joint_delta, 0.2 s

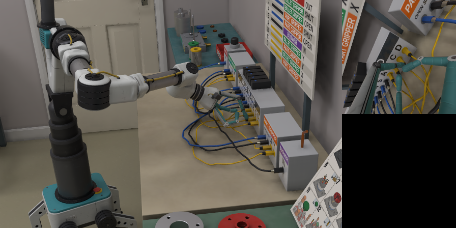R joints 104 99 -104 116 -145 42 62, 594 -559 68, 81 -28 -51, -48 16 -86, 17, tips 0 13 193, 13 7 146, -14 8 146. Torso joints 255. Base. Camera -252 -1905 877, 33 83 -45, 91 -40 -6

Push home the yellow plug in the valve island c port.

R499489498484496491503486t500480509i500500500m500500500
